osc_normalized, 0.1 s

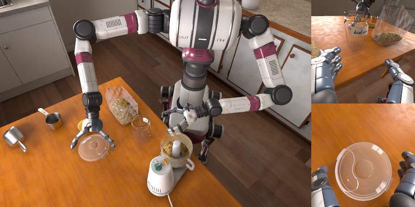R 609 -456 29, 57 4 -82, 18 -98 7, 126, tips 0 -94 133, 23 92 135, 0 92 135, -23 92 135. L 423 -114 57, 27 -90 -34, -96 -29 0, 109, tips 0 64 144, 23 -62 147, 0 -62 146, -23 -62 147. Camera 1103 -59 917, -68 -12 -73, -17 99 -1

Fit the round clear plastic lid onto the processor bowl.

[0.001, 0.000, -0.012, 0.000, 0.000, 0.000, -1.00, 0.000, 0.000, 0.000, 0.000, 0.000, 0.000, 0.000, 0.000, 0.000, 0.000, 0.000, 0.000, 0.000, 0.000, 0.000, 0.000, 0.000, 0.000, -0.72, 0.000, 0.000, 0.000, 0.000, 0.000, 0.000, 0.000, 0.000, 0.000, 0.000, 0.000, 0.000]
